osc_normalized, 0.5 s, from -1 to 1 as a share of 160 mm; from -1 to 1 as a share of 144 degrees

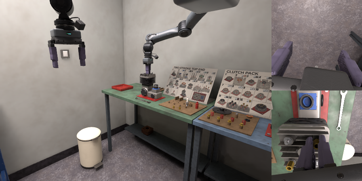R 553 -291 231, 0 -1 -100, -18 98 0, 12. L 325 458 361, 0 0 -100, 0 -100 0, 94. Base. Camera -265 686 403, 68 -68 -25, -71 -70 -1

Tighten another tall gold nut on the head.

[0.004, 0.001, -0.001, 0.000, -0.001, -0.111, 0.42, 0.000, 0.000, 0.000, 0.000, 0.000, 0.000, -1.00, 0.000, 0.000, 0.000]
